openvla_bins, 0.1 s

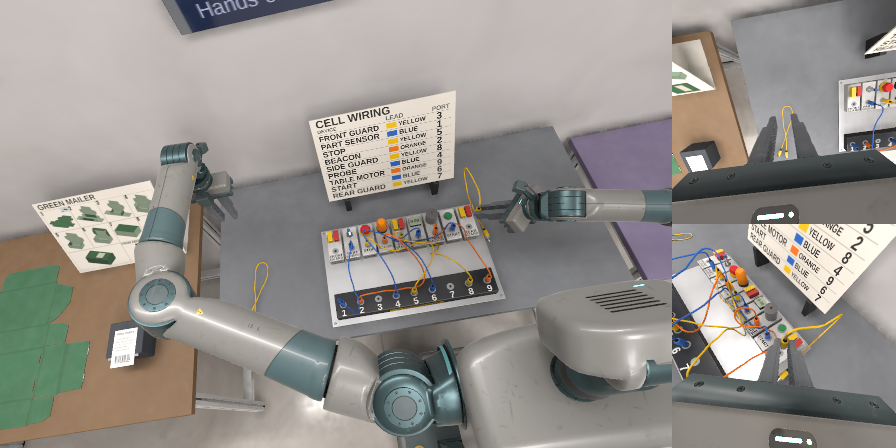R 422 -35 1104, -39 3 92, 60 -75 29, 14. L -305 -26 1074, 15 45 88, 98 -18 -7, 26. Base. Camera 1163, -15 -46 -88

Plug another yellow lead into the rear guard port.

129 131 134 128 128 128 0 128 128 128 128 128 128 53 128 128 128
